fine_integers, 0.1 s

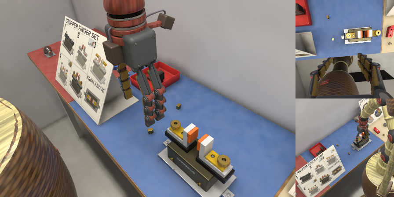R 354 -205 241, 0 0 -100, -32 -95 0, 92. Camera 100 -436 554, 58 47 -66, 57 -82 -9
35446,-20543,24087,-30966,5069,-19,9243

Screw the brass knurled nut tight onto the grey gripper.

done
